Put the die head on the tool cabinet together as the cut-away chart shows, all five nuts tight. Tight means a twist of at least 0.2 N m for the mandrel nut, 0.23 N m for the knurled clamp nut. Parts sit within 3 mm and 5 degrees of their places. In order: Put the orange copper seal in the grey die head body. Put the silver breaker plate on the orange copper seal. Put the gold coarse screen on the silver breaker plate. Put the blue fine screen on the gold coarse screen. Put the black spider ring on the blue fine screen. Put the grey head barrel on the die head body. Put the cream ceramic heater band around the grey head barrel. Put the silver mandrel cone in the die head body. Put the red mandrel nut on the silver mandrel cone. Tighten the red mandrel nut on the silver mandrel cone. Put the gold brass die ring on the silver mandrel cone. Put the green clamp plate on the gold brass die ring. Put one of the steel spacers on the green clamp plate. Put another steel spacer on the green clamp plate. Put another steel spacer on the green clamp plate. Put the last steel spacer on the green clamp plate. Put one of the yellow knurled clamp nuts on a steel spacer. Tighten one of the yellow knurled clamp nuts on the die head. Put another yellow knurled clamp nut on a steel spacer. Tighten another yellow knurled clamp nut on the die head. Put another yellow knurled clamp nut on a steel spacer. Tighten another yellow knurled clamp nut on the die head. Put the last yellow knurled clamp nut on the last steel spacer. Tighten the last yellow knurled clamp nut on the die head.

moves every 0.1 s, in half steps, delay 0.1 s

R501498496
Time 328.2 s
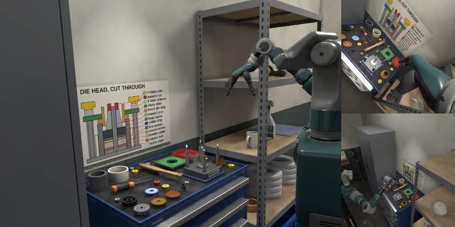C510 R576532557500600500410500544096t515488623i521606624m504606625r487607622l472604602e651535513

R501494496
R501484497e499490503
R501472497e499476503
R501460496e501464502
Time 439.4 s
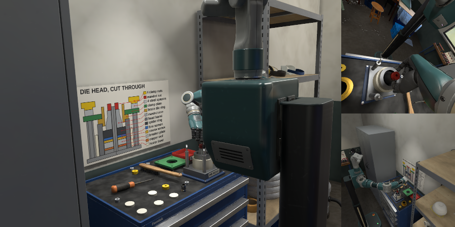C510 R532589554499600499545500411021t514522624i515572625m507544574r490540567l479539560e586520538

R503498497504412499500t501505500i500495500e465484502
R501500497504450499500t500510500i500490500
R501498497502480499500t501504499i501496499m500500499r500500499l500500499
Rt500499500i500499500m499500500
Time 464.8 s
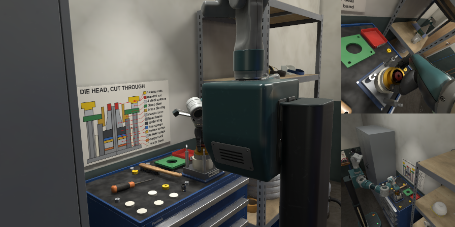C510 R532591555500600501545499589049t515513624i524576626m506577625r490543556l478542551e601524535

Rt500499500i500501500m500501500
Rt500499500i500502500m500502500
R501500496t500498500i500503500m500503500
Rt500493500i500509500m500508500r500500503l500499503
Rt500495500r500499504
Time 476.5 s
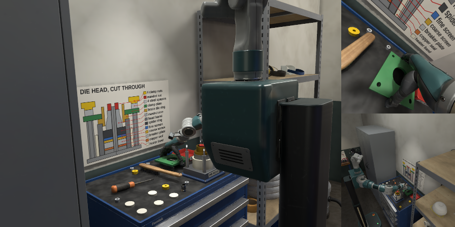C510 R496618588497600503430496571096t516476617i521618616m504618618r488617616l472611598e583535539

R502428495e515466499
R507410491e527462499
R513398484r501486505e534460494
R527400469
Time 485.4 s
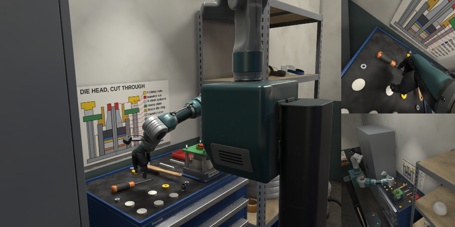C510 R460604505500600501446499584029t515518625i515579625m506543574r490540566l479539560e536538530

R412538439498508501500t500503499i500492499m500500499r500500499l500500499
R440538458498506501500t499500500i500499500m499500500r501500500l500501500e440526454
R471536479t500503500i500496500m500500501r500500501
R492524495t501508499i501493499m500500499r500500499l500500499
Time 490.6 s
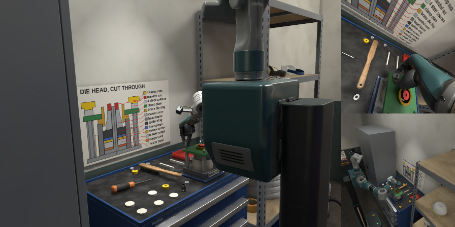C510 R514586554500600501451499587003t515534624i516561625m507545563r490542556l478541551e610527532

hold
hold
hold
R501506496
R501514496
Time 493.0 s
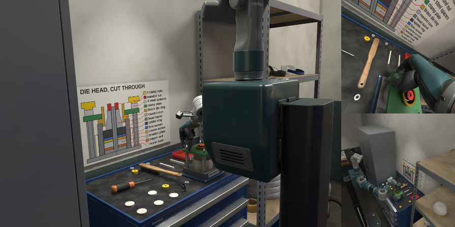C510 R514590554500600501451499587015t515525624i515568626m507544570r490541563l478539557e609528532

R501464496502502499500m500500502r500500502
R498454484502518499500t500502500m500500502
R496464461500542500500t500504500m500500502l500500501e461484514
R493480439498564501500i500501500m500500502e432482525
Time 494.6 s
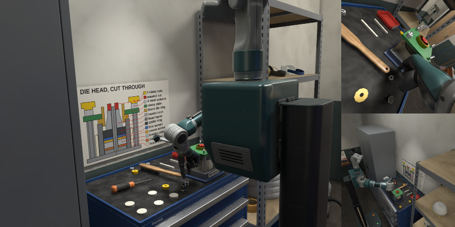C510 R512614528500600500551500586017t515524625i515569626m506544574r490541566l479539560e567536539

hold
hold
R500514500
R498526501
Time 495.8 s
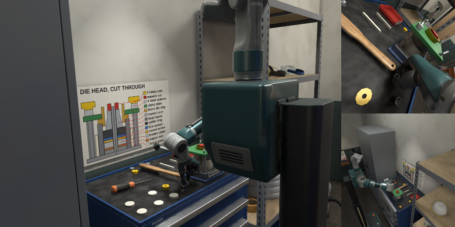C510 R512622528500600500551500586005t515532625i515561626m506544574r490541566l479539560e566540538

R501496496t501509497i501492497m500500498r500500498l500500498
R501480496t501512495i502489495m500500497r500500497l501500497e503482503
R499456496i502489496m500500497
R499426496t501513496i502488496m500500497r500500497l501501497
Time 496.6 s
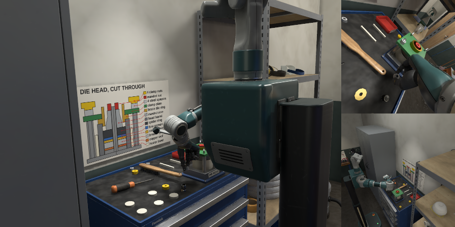C510 R512601528500600500551500586004t515534624i516560625m506544569r490541561l479540555e570529539

R562416524m500500497r500501497l500501498e579424490
R582438532e608460486
R584460531m500500497r500501498l500501498e613492484
R561488522e583508487
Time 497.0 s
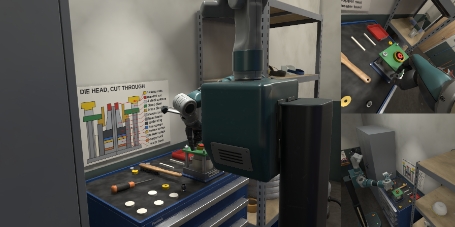C510 R523583533500600500551500586004t515534624i516560625m507544566r490541558l478541553e585515537

R532508512
R508514504m500501499r499501499l500501499
R499510498
hold
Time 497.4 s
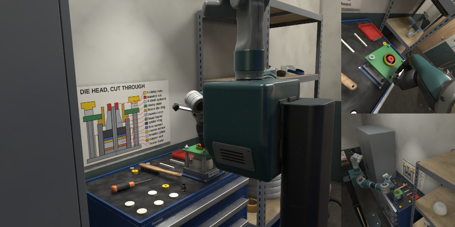C510 R533583537500600500551500586004t515534624i516560625m507545564r490542556l478541551e596517536

hold
hold
hold
R497502499501500497500
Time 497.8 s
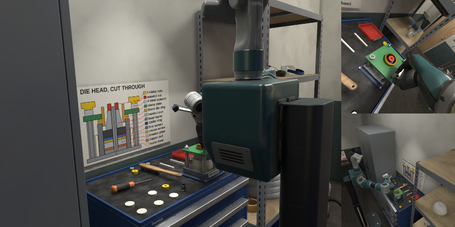C510 R532584536500600500551500586004t515534624i516560625m507545563r490542556l478542551e596517536

R494504500502500495500
R495506498
R497506497
R501508496502500499500
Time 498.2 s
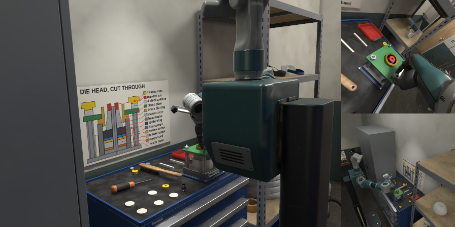C510 R532585537502600501551498586004t515534624i516560625m507545563r490542556l478542551e594517536

R501510496
hold
hold
hold
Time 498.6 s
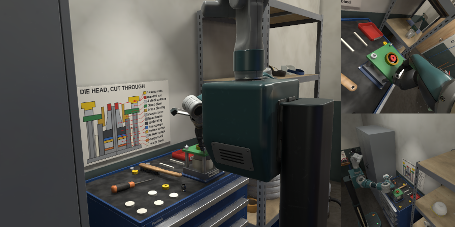C510 R532587537503600502551497586004t515534624i516560625m507545563r490542556l478542551e593517537

R499506498
R499514498
R499518496
R499516496
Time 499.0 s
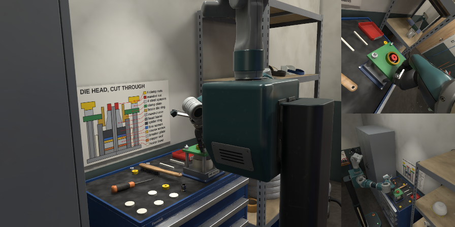C510 R532589537503600502551497586004t515534624i516560625m507545563r490542556l478542551e593518537

hold
R501502496
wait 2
R501502497t501506498i501494498
Rt499500500i500499500
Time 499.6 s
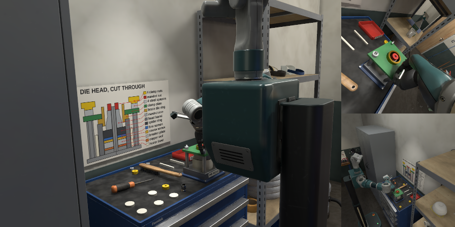C510 R532590537503600502551497586004t515534624i516560625m507545563r490542556l478542551e592519537

R499500498t500499500i500501500
R499494498t500499500i500502500
R499476496t501498500i500503500
R499452496t500498500i499503500
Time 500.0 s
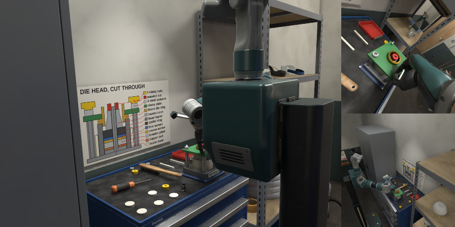C510 R532589537503600502551497586007t515531624i516562625m507545563r490542556l478542551e592519537

R488424507500496500500t500495500i499504500m500498503r500500503l501498503e505468492
R470412522500492500500t500498500i500502500m500499503r500499503l500499503
R441446543500486500500t500497500i500503500m500499507r500498507l501498506
R418492562500480500500t500498500r500500504l500499504
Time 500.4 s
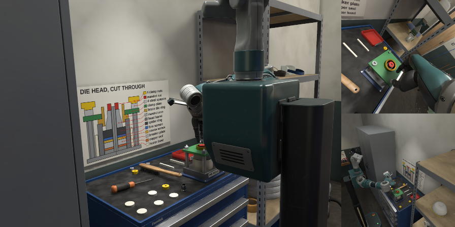C510 R527574540502600502548497588012t515528624i515566625m507544566r490541559l478541553e593513536

R409530572500476500500r500500503e444504510
R412548573501476502500m500500502r500500502l500500502e441512509
R416556567501476502500t500499500m500500502e443518508
R419556564501476502500r500500502l501500502e443522506
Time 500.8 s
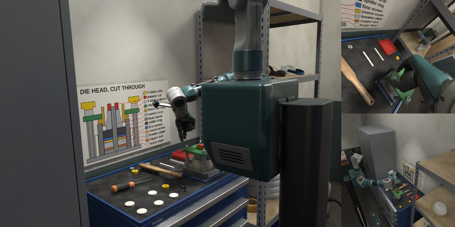C510 R509581556503600501533498594015t515526624i515568625m507543571r490541563l478540558e581513538

R419554564501476504500m499500502r500500502e437526504
R418556566501476504500t500499500i500501500m499500502e439530501
R418558568501476502500r500499501l500499501e434538499
R418560568501476502500e428540495
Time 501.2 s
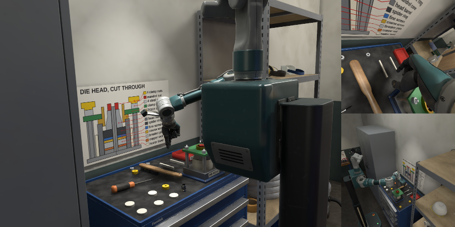C510 R492592570502600500516499599016t515525624i515569625m506543573r490541566l479540559e568518538

R417560571501476504500e422546490
R417558571501476504500e420554485
R422554565501478502500e416558475
R430552558501480502500e412562468
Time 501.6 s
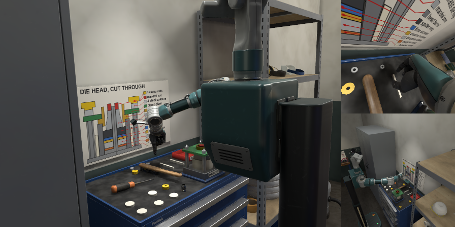C510 R472606587501600499498501600016t515525624i515569625m506543574r490540566l478539560e548529535

R452546537503486503500
R478542516503492503500
R495528504
R502514499
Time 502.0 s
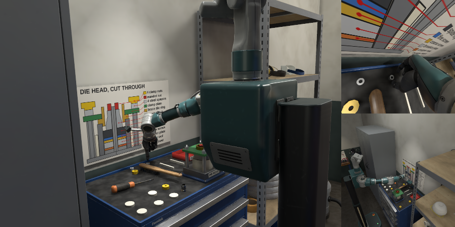C510 R466614593500600500491500600016t515525624i515569625m506543574r490540566l478539560e539537531

hold
hold
hold
hold
hold
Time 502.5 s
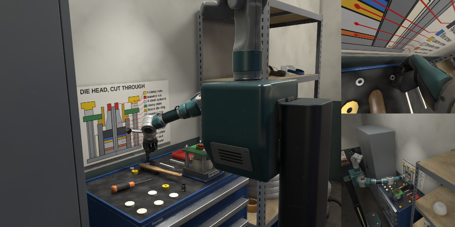C510 R466615593500600500491500600016t515525624i515569625m506543574r490540566l478539560e539538531

hold
R502498495
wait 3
R501512496
R499526496
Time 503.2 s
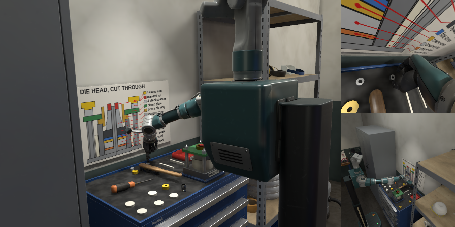C510 R466615593500600500491500600016t515525624i515569625m506543574r490540566l478539560e539538531

R498530494
R501524496t501503500i500497500
R502516495t501505500i500495500
Rt500505500i500495500
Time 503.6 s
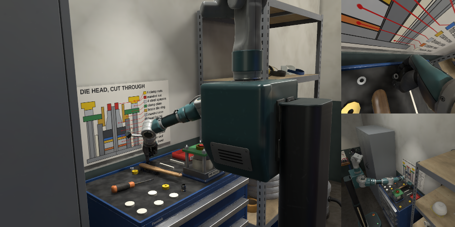C510 R465621592500600500491500600016t515525624i515569626m506543574r490540566l478539560e537542529

Rt500504500i500494500
Rt500504500i500494500
R501498497t500504500i500494500
Rt500504500i501494500
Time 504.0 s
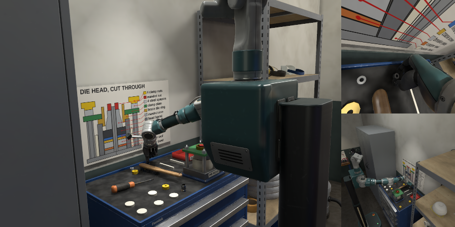C510 R465621592500600500491500600007t515531624i515562626m506543574r490540566l478539560e537542529

Rt500503499i501496499
R502496495t500508497i501492497m500500498r500501498l501501498
R502478495t501512496i502488495m500500497r500500497
R511456494i501489496l501501497
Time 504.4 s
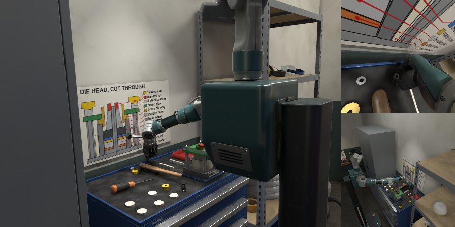C510 R466621593500600500491500600005t515532624i516559626m506543573r490540565l478539559e537542529

R539442486t502513496i502489496m500500497r500500497e558450530
R576440474500498500500m500500497r500500497l501500498e596438542
R598440466t502512497m500500497r500500497l500500498e616438538
R607440461497496499500m500500497r500500497l500500498
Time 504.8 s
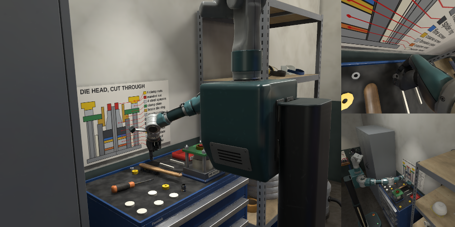C510 R476610590499600501490499599004t515533624i516559625m506544569r490540561l479540556e556529537

R607440461
R606442463499496498500m500500497r500501497l500501498
R606442463e619468495
R608444463497496499500m500500497l500501498
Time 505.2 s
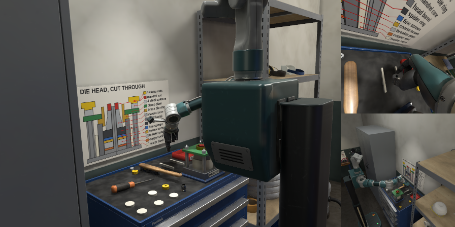C510 R495599583500600501488499599004t515532624i516559625m506544566r490540559l478540554e576523539

R606446463
R604446464499496498500m500501498r500501499l500501498
R600448465
R594454466
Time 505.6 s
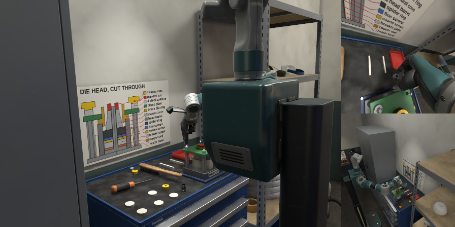C510 R520587575500600501485499599004t515532624i516559625m506545563r490541557l478542551e607521532

R566476476498498501500r500501499
R536498487
R513510495
R502508499499500498500
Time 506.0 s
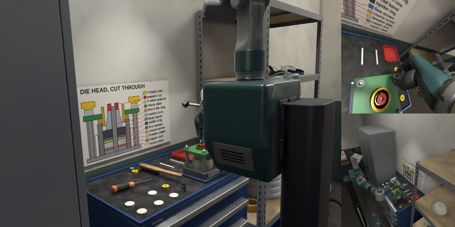C510 R532583571499600500484500599005t515532624i516559625m506545563r490542556l478542551e617523528

hold
hold
hold
R502500499499500498500
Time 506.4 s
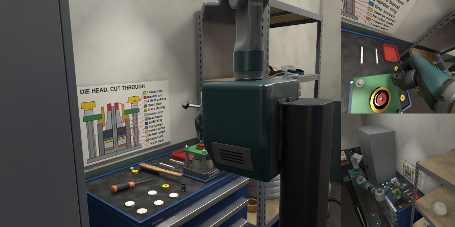C510 R532584572500600500484500599005t515532624i516559625m506545563r490542556l478542551e617523528

R501502502499500496500t503512496
R500504500
R499504498
R501506496
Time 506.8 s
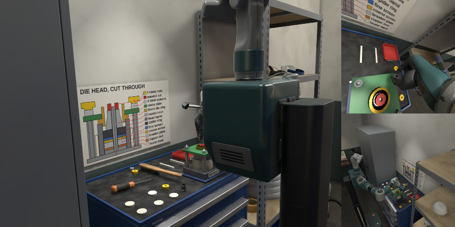C510 R532585572501600499484501599004t516533624i516559625m506545563r490542556l478542551e616523528

R499508496
R499506496
hold
hold
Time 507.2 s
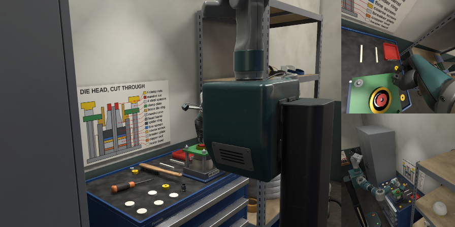C510 R532586572502600499484501599004t517533624i516559625m506545563r490542556l478542551e616523528

hold
hold
hold
R499498498
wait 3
R501508496t500512497
R501516497
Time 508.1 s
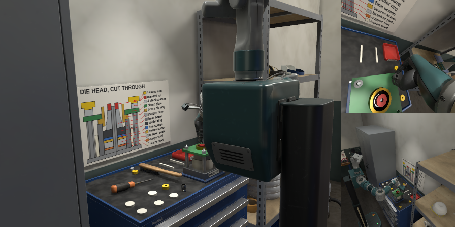C510 R532586573501600499484501599004t517533624i516559625m506545563r490542556l478542551e616523528

R501518497
R501514497
hold
R501502497
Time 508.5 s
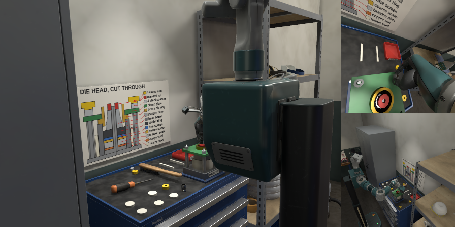C510 R532590572502600499484501599004t516533624i516559625m506545563r490542556l478542551e615524529

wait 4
R501500497
hold
hold
Rt501506498i501495498
Rt500501500i500500501
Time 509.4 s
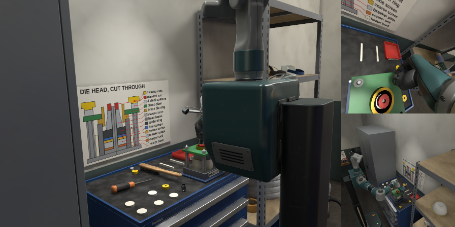C510 R532590573501600499484501599005t516532624i516559625m506545563r490542556l478542551e615524529

Rt500499500i500501500
Rt500499500i500502500
Rt500498500i500502500
Rt499498500i499503500
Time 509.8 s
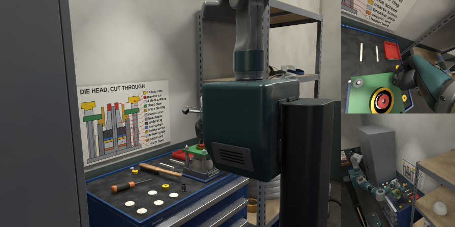C510 R532590573501600499484501599008t516530625i517560625m506545563r490542556l478542551e616524529

Rt499495500i498508500m500499504r500500503l500499503
Ri498509500r500499504
Ri498508500m500499508r500498507l501498506
R499500496i500502500l500499503
Rt499498500i500499500m500501504r500500504l500500503e500494500
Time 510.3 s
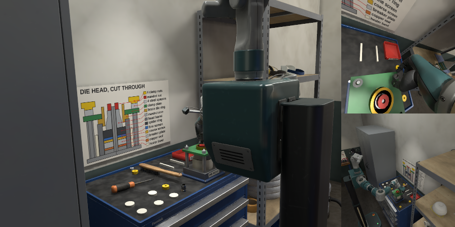C510 R533590573501600499484501599015t515526625i515569625m506544568r490541560l478540554e616524529

R499498496i500497500m500500502r500500502l500500502
R499484496i500498500m500500502r500500502
R501460496t500501500m500500502
R480444497502492495500m500500502r500500501l501500501
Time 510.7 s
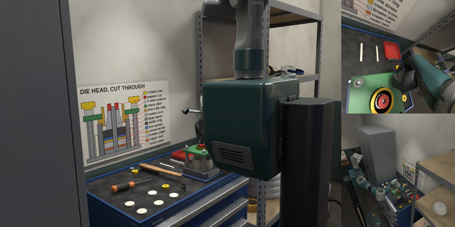C510 R532589573502600499484501599016t515525625i515568625m506543572r490541565l478540558e615523529

R443444502503478490500
R408470504505464485500e424468532
R386508503506456483500l500499501e398470535
R377536500508454482500t500499500
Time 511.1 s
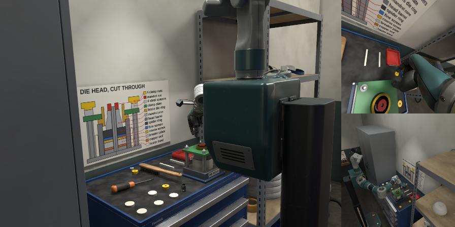C510 R522580574508600502470501595014t515526625i515568625m506543574r490541566l479540559e607519532

R377548496511452483500
R379550495513452484500i500501500
R379554495513452484500
R377556496514450486500e382516503
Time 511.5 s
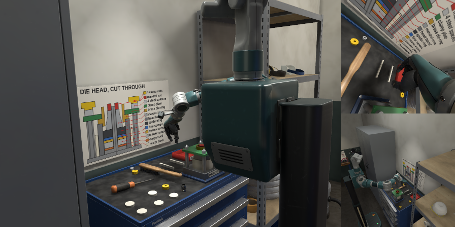C510 R497589574519597513440501580015t515525625i515568625m506543574r490541566l479539559e583517538

R378558498517450487500
R380556499518450491500
R384556498518452491500
R389550500519452493500t500499500
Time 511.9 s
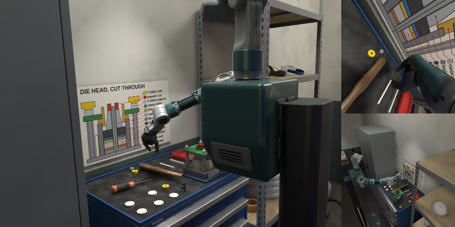C510 R471601575521593530416501554016t515525625i515569625m506543574r490541566l479539559e558522537

R392546501519454495500e405542467
R415542501516464498500
R449540500511480500500
R483532500504492501500
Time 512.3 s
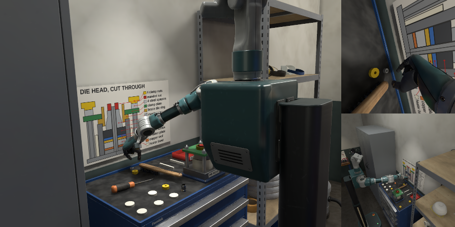C510 R449610576513587547403501526017t515524625i515569625m506543574r490541566l479539559e539530531

R497518499
R501506497
hold
hold
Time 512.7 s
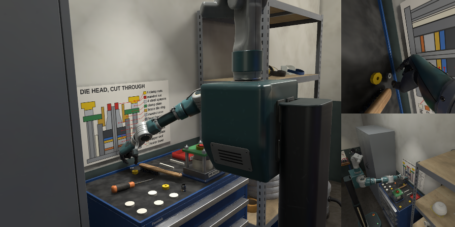C510 R446615577512587549403501522017t515524625i515569625m506543574r490541566l479539559e536534530

hold
R502512493
R502524489
R502530489
